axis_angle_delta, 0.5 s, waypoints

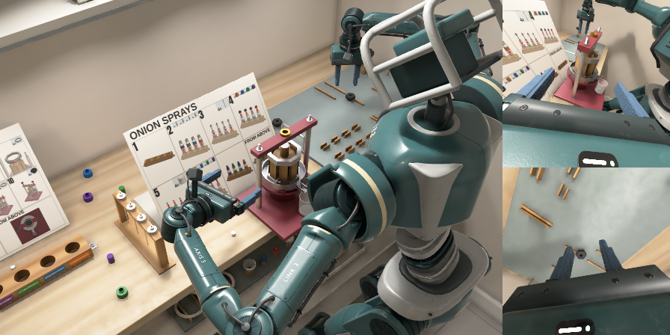R 524 -321 134, 0 0 -100, 65 76 0, 46. L 327 282 203, 25 -95 -21, -97 -25 0, 109. Base. Camera -398 806 1057, 58 -46 -67, -64 -77 -3

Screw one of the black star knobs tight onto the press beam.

right position: 3.0 -6.4 -5.8; rotation: -0.03 -0.01 1.00 12.8
left position: 0.0 0.0 0.0
base: 0.0 0.0 0.0
